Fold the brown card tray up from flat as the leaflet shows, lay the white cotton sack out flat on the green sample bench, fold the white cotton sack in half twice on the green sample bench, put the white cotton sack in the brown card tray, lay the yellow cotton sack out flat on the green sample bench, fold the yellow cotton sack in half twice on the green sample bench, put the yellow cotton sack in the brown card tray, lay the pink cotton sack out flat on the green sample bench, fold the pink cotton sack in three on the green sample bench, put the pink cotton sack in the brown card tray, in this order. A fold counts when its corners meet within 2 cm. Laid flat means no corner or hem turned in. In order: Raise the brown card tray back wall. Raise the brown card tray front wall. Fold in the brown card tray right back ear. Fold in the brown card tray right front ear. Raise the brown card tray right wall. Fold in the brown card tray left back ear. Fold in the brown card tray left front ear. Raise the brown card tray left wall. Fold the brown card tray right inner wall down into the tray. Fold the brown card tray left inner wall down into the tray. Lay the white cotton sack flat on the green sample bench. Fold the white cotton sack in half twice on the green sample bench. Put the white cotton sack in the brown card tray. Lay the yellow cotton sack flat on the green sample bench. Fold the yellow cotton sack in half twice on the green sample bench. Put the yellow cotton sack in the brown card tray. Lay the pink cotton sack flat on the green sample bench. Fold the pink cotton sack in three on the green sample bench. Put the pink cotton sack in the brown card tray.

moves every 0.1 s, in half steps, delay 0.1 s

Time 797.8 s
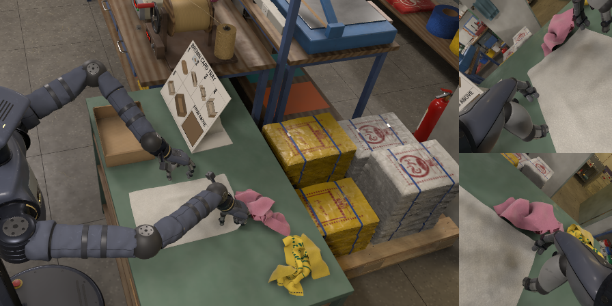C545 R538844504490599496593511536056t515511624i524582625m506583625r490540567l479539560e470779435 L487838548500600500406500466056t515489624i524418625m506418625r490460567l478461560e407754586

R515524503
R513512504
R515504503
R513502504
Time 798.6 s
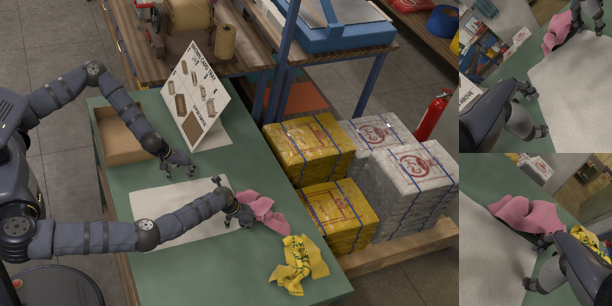C545 R543849506490599497593511536056t515511624i524582625m506583625r490540567l479539560e468784444 L487838548500600500406500466056t515489624i524418625m506418625r490460566l478461560e407754586

R476456492501500497500
R452462484500500496500e512462427
R428476474502500495500e506460407
R409488468504500494500e502470402
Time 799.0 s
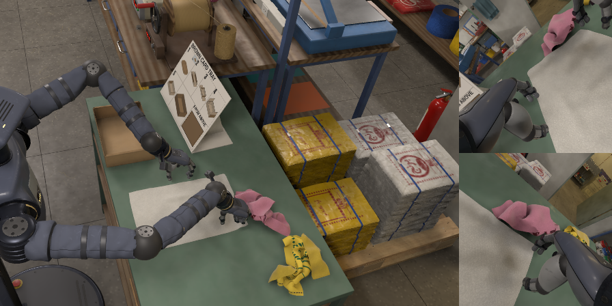C545 R536841504493600497593508536056t515511624i524582625m506583625r490540567l479539560e470778434 L487838548500600499406500466056t515489624i524418625m506418625r490460566l478461560e407754586

R400494466504500494500e496480408
R396498463502500495500e491492417
R411494471503500496500e489492434
R430498477503500496500e491494455
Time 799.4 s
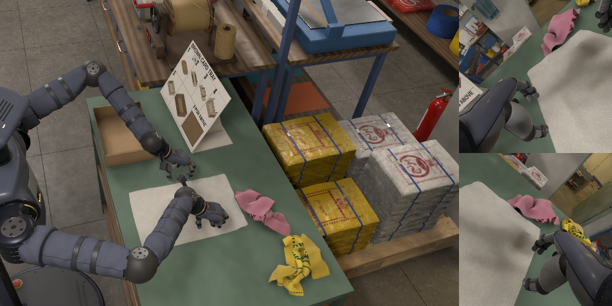C545 R515839496499600500593501536056t515511624i524582625m506583625r490540567l479539560e469773413 L487838548500600500406500466056t515489624i524418625m506418625r490460567l478461560e407754586

R460500487
R487500496
hold
hold
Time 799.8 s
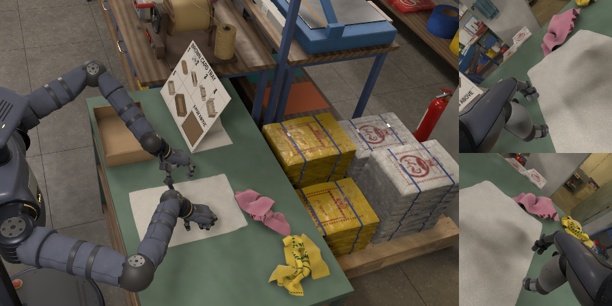C545 R508839494500600500593499535056t515511624i524582625m506583625r490540567l479539560e468773407 L487838548500600500406500466056t515489624i524418625m506418625r490460566l478461560e407754586

R498510501 L500514500
R498522501 L500528500
R500532500 L500536500
R502534499 L500536500e509518495
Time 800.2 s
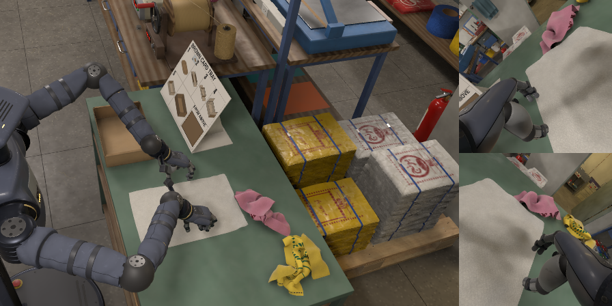C545 R508842494500600500593500536056t515511624i524582625m506583625r490540567l479539560e468774408 L487842548500600500406500466056t515489624i524418625m506418625r490460566l478461560e408756586

R500534500 L500536500e507518496
R500530500 L499530498e507518496
R500524500 L499524498e503518501
R500518500 L500518500e500520504
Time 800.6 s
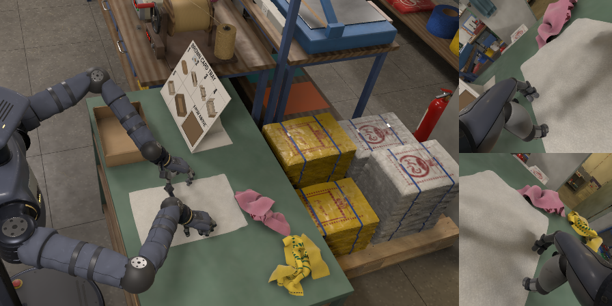C545 R508849494500600500593500536056t515511624i524582625m506583625r490540567l479539560e468778409 L487849548500600499406500466056t515489624i524418625m506418625r490460566l478461560e409760585

Le498516505
hold
hold
hold
R500502500 L500502500m501500501
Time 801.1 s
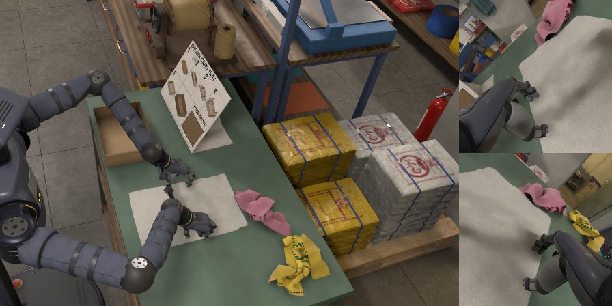C545 R508851494500600500593500536056t515511624i524582625m506583625r490540567l479539560e468779409 L487851548500600500406500466056t515489624i524418625m506418625r490460566l478461560e409763586

R500506500 L500504500
R498508501
R498510501 L500506500
R500512500
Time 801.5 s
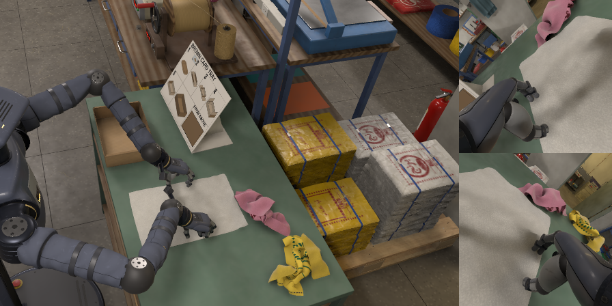C545 R508851494500600501593500536056t514511624i524582625m506582625r490540567l479539560e468779409 L487851548500600500406500466056t515489624i524418625m507418625r490460566l478461560e409763586

Rm500500501
hold
Rt501501500 Lm500499500
hold
Rt501506500i500495500m500495500 Lt500495500i500505500m500505500
L500506500
R499510498i500495500 L500508500t500495500i500505500
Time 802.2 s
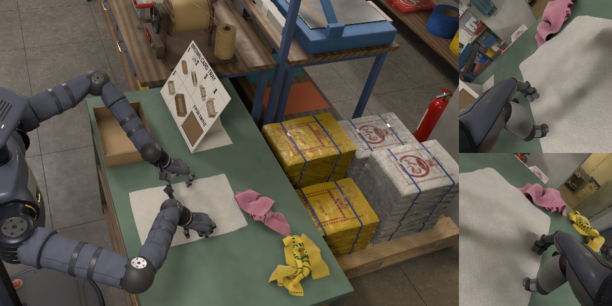C545 R508851494501600501593499536053t514512624i524580625m506580625r490540567l479539560e468779409 L487851548501600500406500466052t515487624i524420625m507420625r490460566l478461560e410764586

Rt501505500i500495500m500496500 Lt500496500i500505500m500505500
Rt500505500i500495500m500496500 Lt500496500i500505500m500505500
Ri500495500m500496500 Lt500496500i500505500m500505500
R500512500t500504500i500495500m500496500 Lt500496500i500505500m500505500
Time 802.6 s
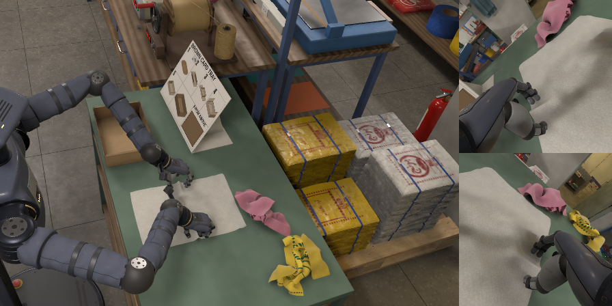C545 R508851494500600501593500536043t515516624i524574625m506574625r490540567l479539560e468779409 L487851548500600500406500466042t515483624i524426625m507426625r490460566l478461560e409764586

Rt500504500i500495500m500496500 Lt500496500i500505500m500505500
Rt501505500i500495500m500496500 Lt500496500i500505500m500505500
Ri500495500m500496500 Lt500496500i500505500m500505500
R501510497t501505500i500495500m500496500 Lt500495500i500505500m500505500
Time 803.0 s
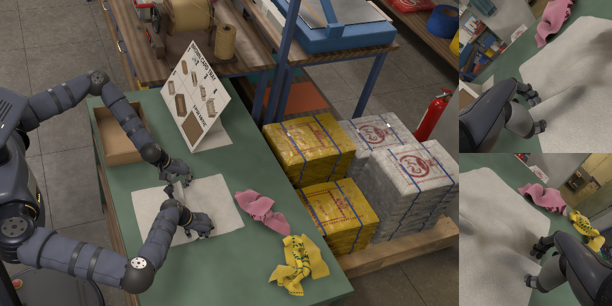C545 R508851494500600501593500536036t514518624i524568625m506569625r490540567l479539560e468779409 L487851548500600500406500466033t515480624i524432625m507432625r490460566l478461560e409764586

Rt501505500i500495500m500496500 Lt500495500i500505500m500505500
Ri500495500m500496500 Lt500495500i500505500m500505500
Rt500504500i500495500m500496501 Lt500495500i500504500m500505500
Rt500504500i500495500m500496501 Lt500495500i500504500m500505500
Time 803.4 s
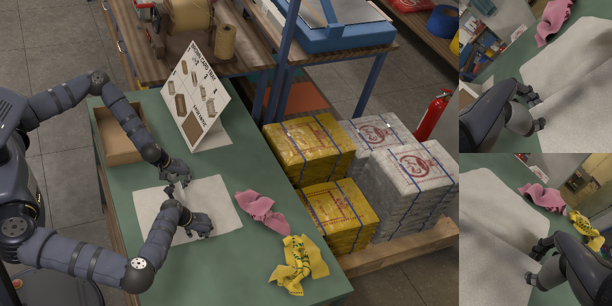C545 R508851494500600501593500536027t515522624i524563625m506565625r490540567l479539560e468779409 L487851548500600499406500466023t515475624i524437625m507437625r490460566l478461560e409764586

R500512500t500505500i500495500m500496500 Lt501495500i500504500m500505500
Rt500505500i500495500m500495500 Lt501495500i500504500m500505500
Rt500505500i500495500m500495500 Lt501494500i500505500m499505500
Rt500505500i500495500m500496500 Lt501493500i500505500m499505500
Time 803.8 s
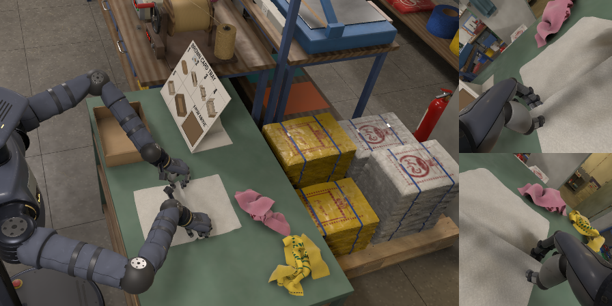C545 R508851494500600501593499536016t515527624i524556625m506558625r490540567l479539560e468779409 L487851548500600500406500466014t515471625i524443625m507443625r490460566l478461560e409764586

Rt500505500i500495500m500495500 Lt500497500i500505500m500506500
Rt500505500i500495500m500496500 Lt500498499i500506500m500506500
Rt500505500i500495499m500495500 Li500505500m500505500
Rt500506500i500495499m500495500 Lt500497499i500505499
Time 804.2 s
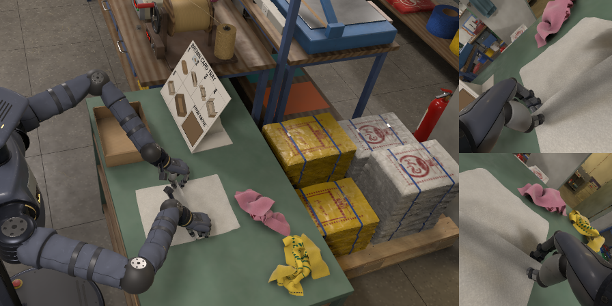C545 R508851494500600501593499536006t515531624i524551626m506553625r490540567l479539560e468779409 L487851548500600500406500466005t515469625i524449626m506450626r490460566l478461560e409763586

Rt500501500m500495500 Lt500491499i499502499m500502499r500500499l500500499
R499510498t500503499i499498499m500499499 Lt501484496i498504498m499504497r500500497l501500497
Rt501512497i498495498m500495497r500500498l500500498 Lt502476492i497508496m499509495
R502504499t502521494i497493497m499492496r500500497l501500497 L501500502t503474490i497509496m499511494r500500497l501499497
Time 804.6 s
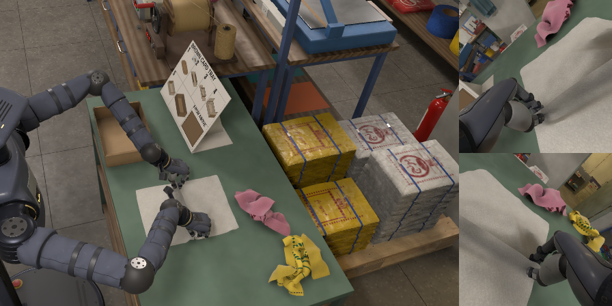C545 R508851494500600501593500536002t515532625i524547624m506550625r490540567l479539560e468779409 L487851548500600499406500466000t515467625i523453625m506451625r490460565l479461558e410764586

R502494499t502526491i496490496m499489495r500500497 L501492502r500500497l501500497
R501470497r500500497l501501497 L501466502t503474490i498509496r500500497l501500498
R501442497i497489495m499491495r500500497 L500438500r500500497l500500498
R499434498t502524491r500500497l501500498 L498434501r500500497l500500498e487460505
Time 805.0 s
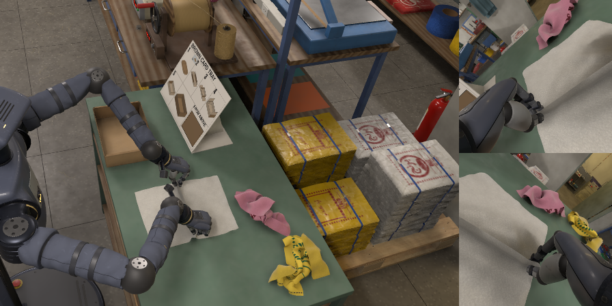C545 R508846494500600500593500536000t516535624i521548625m508548625r490540563l479540556e468778408 L487846548500600499406500466000t515467625i523453624m503452625r490460561l479461555e409762586

R497448499i499487494r500500497l500500498 L498450501t502474490l500500498e491466500
R500472500m497490494l500500498 L500474500r500499497l500499498
Rr500501497l500500498
Rl500501498 L501500502l500499499
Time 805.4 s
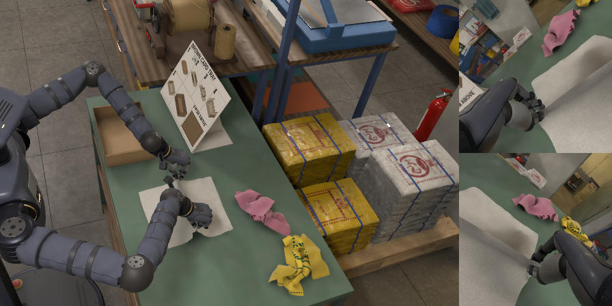C545 R508837494500600500593500536000t516535624i518549625m507547625r490540559l479540554e467773407 L487837548500600499406500466000t517464624i525451625m503455624r490459558l479460552e407755587

Rr500501498 Lr499499499l500499499
Rl500501499
Rr499501499l500501499 Lr500499499l500499499
R495494498 L495494498r500498499
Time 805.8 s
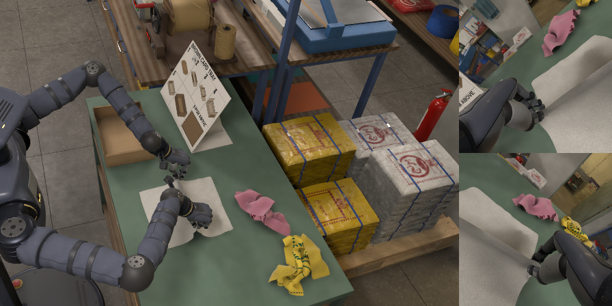C545 R508837494500600500593500536000t515535624i518549625m506547625r490541557l479541552e467773407 L487837548500600499406500466000t517464624i525451625m503455624r490458557l478459551e406755587

R481480494r500501499 L479480495
R461458489499500503500r500501499e494476479 L460460491499500503500
R439438482498498505500e490462471 L438438484497500504500
R428426478498498505500r500501499e487458471 L426426482498498505500
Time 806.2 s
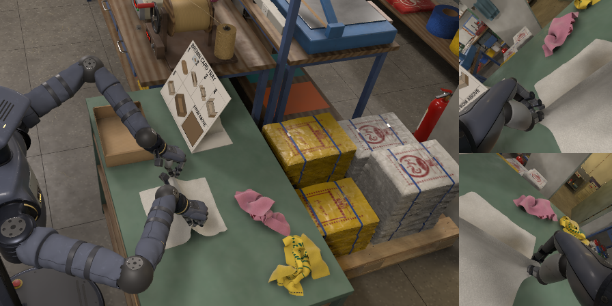C545 R502831493499600500593501536000t515535624i518549625m506547625r490542556l478542551e467771405 L481831547499600499406499466000t517464624i525451625m503455624r490457556l478458551e404752589

R424424478496500506500e487460475 L421424482499498507500
R422426479496500509500e487460475 L420428485497500508500
R419432478496498513500e486462482 L418434484495500512500
R415438478492498515500e489464488 L413438484495500516500
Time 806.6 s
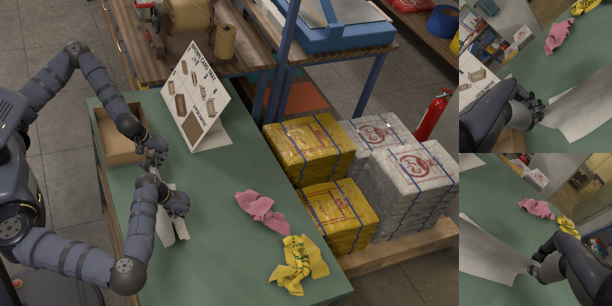C545 R487817489495600499593505536000t515535624i518549625m506547625r490543556l478542551e464762399 L466816543496600497406495465000t517464624i525451625m503455624r490457556l478458551e393741593

R414440477491500518500e490466494 L410440483494500519500
R412442477492500520500e489462497 L409442484493500522500
R412444477492500520500 L409444484493500522500
R411450476490500521500 L410452481493500522500
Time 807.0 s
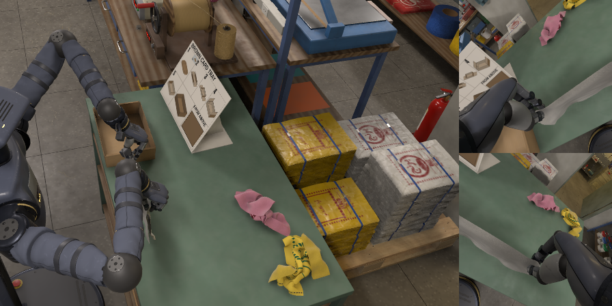C545 R465802484481598494591520536000t516535624i518549625m506547625r490543556l478542551e462754397 L444802539482598492408481465000t517463624i526450625m503455624r490457556l478458551e382734596

R409470470489500526500 L407472476491500527500t501477491e463486507
R407490467488500529500 L404490470489502531500e473492505
R407504462487500531500 L405506468488502533500e485500505
R417522466489500531500 L417522468489500531500m501508496
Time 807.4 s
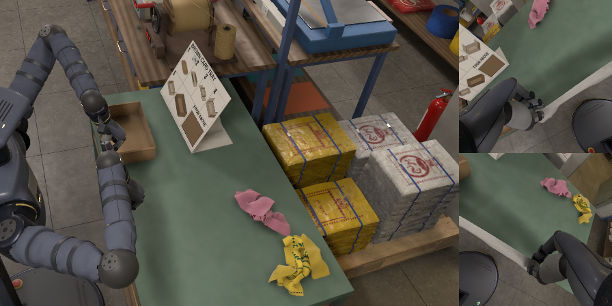C545 R444797477464592487586538534000t516535624i518549625m506547624r490543556l478542551e460749396 L423796533465592485413462468000t517463624i526450626m503455624r490457556l478458551e373730598

R443546475491500522500 L442546478493500522500i494513495
R469566484494500514500 L467566488496500513500m500509495
R488580495e510534502 L487582496t499476490i494514494
R502586499 L501586502
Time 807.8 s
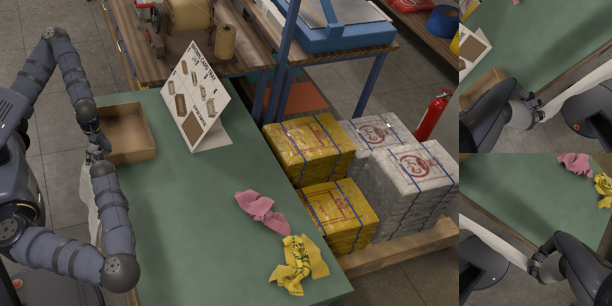C545 R433807473452586482580551531000t516535624i518549625m506547624r490543556l478542551e461753396 L412807528453586481420449469000t519463624i525449626m507454625r490457556l478458551e375733599

R513582504501498497500 L513582507501500497500e532528502
R528572511504500491500 L528572511504500491500
R548558518505500484500 L548558518506502486500m498509495
R565548525508500480500 L565548525508500480500
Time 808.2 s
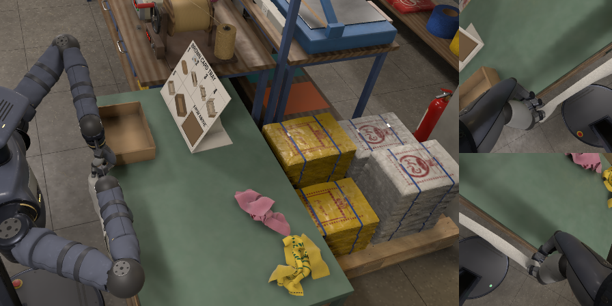C545 R437823474455588483582548532000t516536624i518549625m506547624r490543556l478542551e463761397 L416823530456588483418453469000t520463624i527449626m507455624r490457556l478458551e382740599

R573542528509500478500 L572544531509500478500
R574540527509500478500 L574540530509500478500e522520495
R574538527511500477500e505516509 L574538530509500478500e523518493
R575536529511500477500 L575534529510500475500e522522495
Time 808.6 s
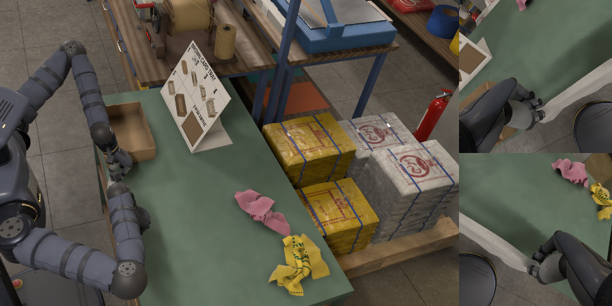C545 R451832480467594488587535535000t516536624i518549625m506547624r490543556l478542551e464766398 L430832536468594487412466467000t520463624i527449626m506457624r490457556l478458551e388745599

R575532529510500475500 L576532531510500475500e522526495
R575532529510500475500 L574534532510500475500e524530494
R575532529510500475500 L574532532510500475500e522528495
R573530528511500477500 L571528529509500478500
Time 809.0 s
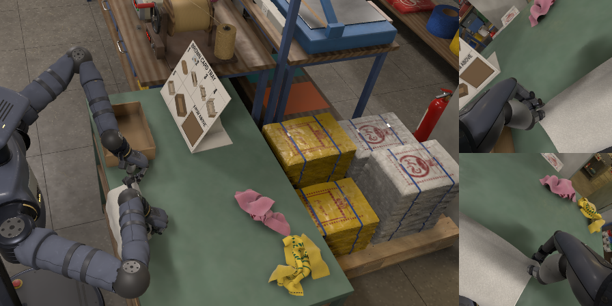C545 R470840487486599495592515537000t516535624i518549625m506547624r490543556l478542551e466770401 L449840543487599495407486465000t520462624i527449626m506457624r490457556l478458551e392750597

R566526525509500478500 L566524527509500478500e516542501
R563522522507500478500 L562522525509500478500e509552509
R559520524508500480500 L560522525508500480500
R559518524510500479500 L558520526508500480500
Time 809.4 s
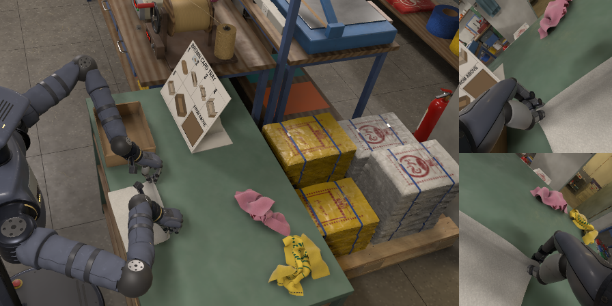C545 R483844492500600500593500537000t516535624i518549625m506547624r490543556l478542551e467774404 L462844547501600500406501465000t520462624i527449626m506457624r490457556l478458551e396758597

R560520521510500479500 L559520524507500478500
R555520519508502480500e504518516 L554518522508500480500
R544514516505500484500 L543516518506500486500
R528510511503500489500 L529512512503500489500
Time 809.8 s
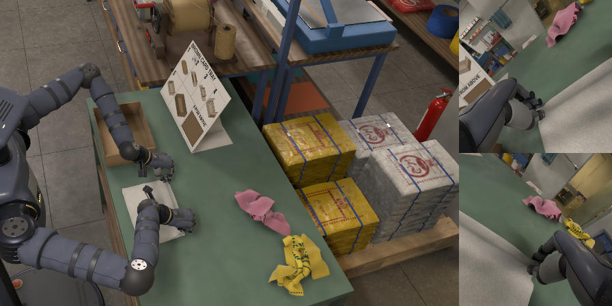C545 R497848497516599507592483536000t516535624i518549625m506547624r490543556l478542551e467779408 L476848553516599506408517466000t520462624i527449626m506457624r490457556l478458551e399765596

R513506504 Le508504494
hold
L501500502i493515494
hold
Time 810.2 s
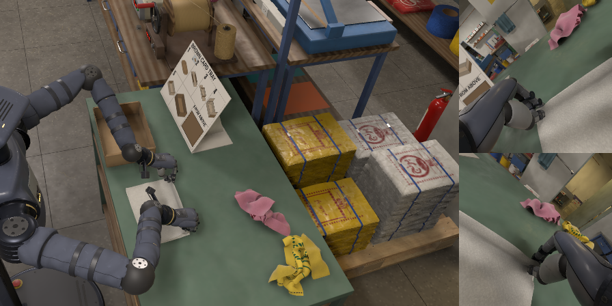C545 R500849498519598508591480536000t516535624i518549625m506547624r490543556l478542551e468780409 L479849554519598506408521466000t520462624i527449626m506457623r490457556l478458551e400766595

hold
Rt501519492i502489495m500495496r500500501 Lt498481493i496510496m500502498r500500501l500500501
Rt500503497i504500499m501510500r500499502l501499503 Lt497498498i499495500m501486502r500502504l501502503
Rt499486500i503518501m501521502r500498506l501498507 Lt496515500i499480500m501475502r500502508l501503505
Rt498481501i502523501m500523501r500498509 Lt496521500i499476500m501472502r500502508l500501504
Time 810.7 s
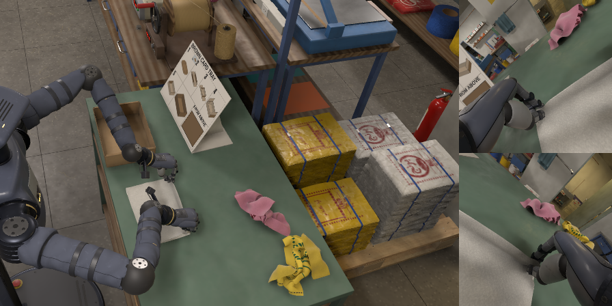C545 R500849499519598508591480536000t517536624i520550625m507548624r490543556l478541551e468780409 L479849554520598506408521466000t519462624i525449626m506457623r490457556l478458551e400766596

R500500500t499481501i501520500m499521501 Lt497521501i500480499m499476501l500501503
Ri501514499l500500502 Lt499510500i499489498m499487500r500501503
Rt500494500l500500502 Lt500505500i499496499l500500502
Rt500495500i501504500m500501500 Lm500499500r500500501l501500502
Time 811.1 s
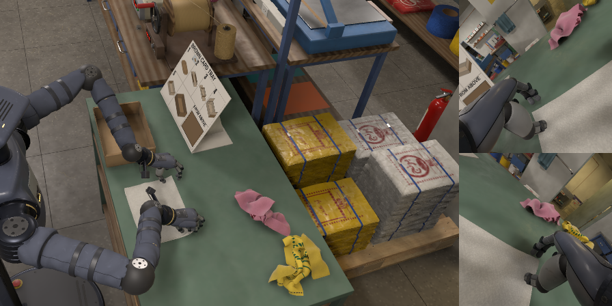C545 R500849498519598508591480536041t515519624i523573625m506576626r490540565l479539558e468780409 L479849554519598507408521466043t515482624i524425626m506424625r490460565l478461557e400766596

hold
Lt500502500l501500502
hold
Ll500500501
Rt500498501
hold
R500488500 L500488500
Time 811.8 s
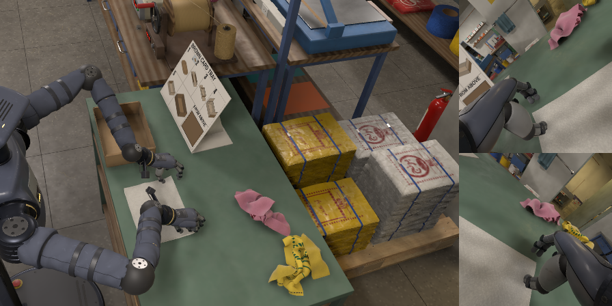C545 R500849498519598508591480536046t515516624i524577625m506577626r490540566l479539560e468780409 L479849554519598507408520466045t515483624i523423625m506423625r490460566l479461560e400766596

R500468500 L500468500
R493446495499498503500t500501500 L490444498499502503500
R477432482497494508500 L472430498497504508500t500499500
R461430468496490513500t500502500e487448457 L449430497496510513500e455440518
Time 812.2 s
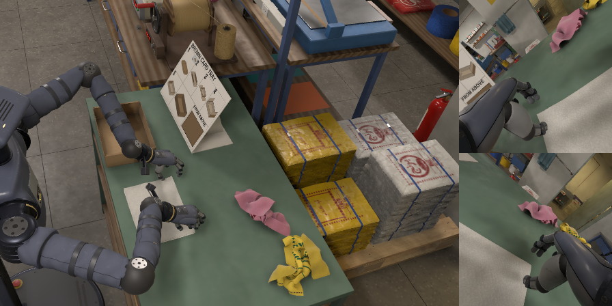C545 R500843498518598507591481537048t515515625i524577625m506577626r490540566l479539560e467777407 L478843554519598506408519466047t515485624i523423625m506423625r490460566l479461560e398762597

R445442454490486521500 L428442496493514522500e442440523
R434450446489484526500 L417450495490516525500e434448525
R432452445489482528500 L414454494489516528500e431454524
R432454447489482526500 L414454494489518528500e431462519
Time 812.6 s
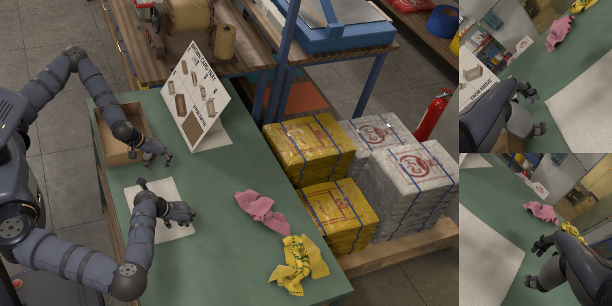C545 R488830489503600503589496546046t515516625i524577625m506577626r490540566l479539560e463766396 L463829553505600500404505474046t515484624i523423625m506423625r490460566l479461560e386751602

R432454447489482526500 L413454493489518528500e432468517
R442460453490484525500 L423460494490516525500
R456470462492488520500 L442470496494512519500
R473482478495494512500 L466482499495508512500
